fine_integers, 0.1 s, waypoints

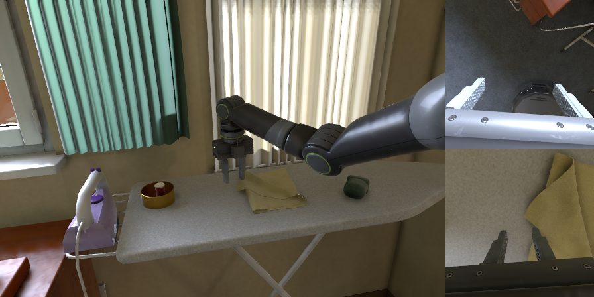R 639 -431 940, -1 0 -100, -55 -84 0, 40. L 642 234 895, 0 0 -100, 0 -100 0, 110. Camera 193 231 1342, 55 -75 -36, -82 -57 -5
63864,-43072,94011,30083,-8971,-75,3961,64152,23428,89535,-31390,3,31,11000

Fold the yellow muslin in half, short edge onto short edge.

65323,-42660,94065,30466,-7640,42,3961,64086,23375,89568,-31405,4,16,11000
